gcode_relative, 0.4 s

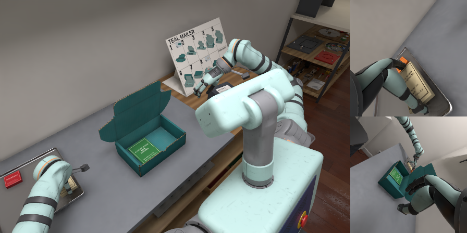R 444 -235 1044, 28 9 -96, 17 98 14, 36, tips 12 15 104, 17 64 105, 4 64 105. L 587 323 883, 1 3 -100, -100 2 -1, 81, tips 13 18 100, 18 -93 102, 4 -93 103. Base. Camera 23 332 1575, 52 -51 -68, -70 -71 0

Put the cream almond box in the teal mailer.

T1 G91 G1 X0.0 Y0.0 Z0.0 A0.0 B0.0 C0.0 S36.2
T2 G91 G1 X-9.4 Y-7.8 Z10.8 A0.0 B0.1 C-5.2 S80.6
